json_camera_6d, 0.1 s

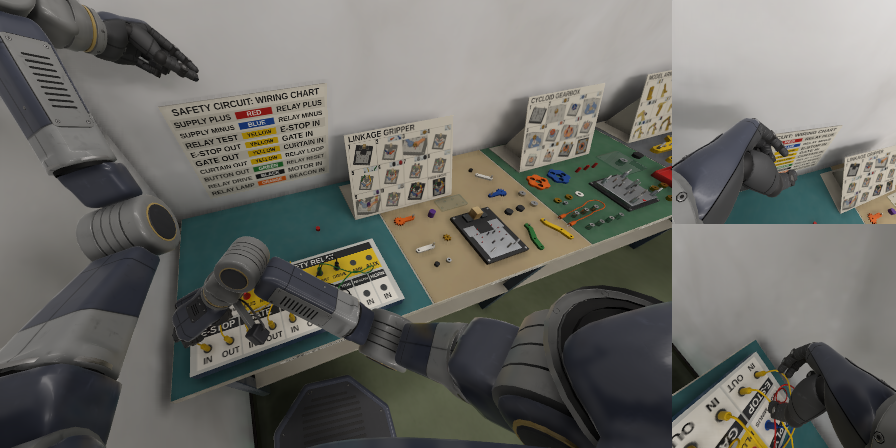R -264 218 517, -16 46 87, -83 42 -37, 43, tips 15 18 124, 23 76 125, 6 76 126, -10 40 66, -22 39 59. L -283 -299 473, 66 26 70, 33 74 -58, 12, tips 15 -28 125, 15 -66 126, 7 -43 74, -10 -40 66, -21 -39 59. Base. Head -11 52. Camera 708, 0 -62 -78
{"right": {"position": [-0.264, 0.218, 0.517], "rotation": [0.542, 0.780, -0.313, -0.825, 0.423, -0.375], "gripper": 0.043, "thumb": [0.015, 0.018, 0.124], "index": [0.023, 0.076, 0.125], "middle": [0.006, 0.076, 0.126], "ring": [-0.010, 0.040, 0.066], "little": [-0.022, 0.039, 0.059]}, "left": {"position": [-0.283, -0.299, 0.473], "rotation": [0.671, -0.621, -0.406, 0.332, 0.741, -0.584], "gripper": 0.012, "thumb": [0.015, -0.028, 0.125], "index": [0.015, -0.066, 0.126], "middle": [0.007, -0.043, 0.074], "ring": [-0.010, -0.040, 0.066], "little": [-0.021, -0.039, 0.059]}, "base": [0.000, 0.000, 0.000], "head": [-0.192, 0.899]}

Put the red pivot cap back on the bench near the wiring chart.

{"right": {"position": [-0.251, 0.205, 0.512], "rotation": [0.471, 0.803, -0.365, -0.872, 0.360, -0.332], "gripper": 0.032, "thumb": [0.015, 0.024, 0.124], "index": [0.023, 0.071, 0.125], "middle": [0.006, 0.071, 0.126], "ring": [-0.010, 0.040, 0.065], "little": [-0.022, 0.040, 0.059]}, "left": {"position": [-0.285, -0.293, 0.477], "rotation": [0.658, -0.669, -0.347, 0.414, 0.705, -0.576], "gripper": 0.014, "thumb": [0.015, -0.026, 0.125], "index": [0.015, -0.068, 0.126], "middle": [0.007, -0.043, 0.074], "ring": [-0.010, -0.040, 0.066], "little": [-0.021, -0.039, 0.060]}, "base": [0.000, 0.000, 0.000], "head": [-0.190, 0.898]}
